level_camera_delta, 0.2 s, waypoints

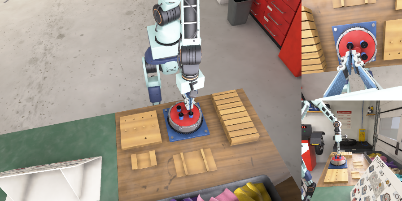R 72 764 574, -1 100 -1, -96 -1 -29, 4. Base. Camera 903, -10 77 62, 99 13 0

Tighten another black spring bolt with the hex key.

R507501501500541499496 B500500500
